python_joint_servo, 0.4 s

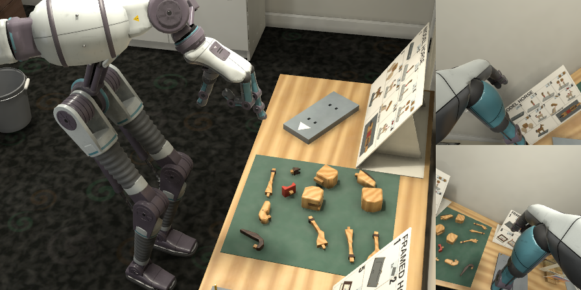R joints 27 113 15 124 96 -62 43, 576 -386 472, 0 0 -100, 100 0 0, 84, tips 21 -14 152, 22 126 154, 8 56 102. L joints 96 38 -26 103 52 -115 32, 744 280 508, 0 0 -100, -100 0 0, 119, tips 21 13 152, 30 -130 154, 6 -130 154. Torso joints 467. Camera 1038 -1330 1290, -35 66 -66, 91 41 -7
right.servo_j([0.478, 1.980, 0.264, 2.163, 1.668, -1.086, 0.742])
right.gripper.move(0.084)
right.move_thumb(0.021, -0.014, 0.152)
right.move_index(0.022, 0.126, 0.154)
right.move_middle(0.008, 0.056, 0.102)
left.servo_j([1.680, 0.667, -0.460, 1.801, 0.902, -2.011, 0.562])
left.gripper.move(0.119)
left.move_thumb(0.021, 0.013, 0.152)
left.move_index(0.030, -0.130, 0.154)
left.move_middle(0.006, -0.130, 0.154)
torso.move(0.467)

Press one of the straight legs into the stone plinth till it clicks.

right.servo_j([0.467, 1.970, 0.266, 2.172, 1.663, -1.068, 0.740])
right.gripper.move(0.078)
right.move_thumb(0.021, -0.011, 0.153)
right.move_index(0.021, 0.121, 0.154)
right.move_middle(0.008, 0.055, 0.093)
left.servo_j([1.691, 0.677, -0.481, 1.795, 0.930, -2.012, 0.547])
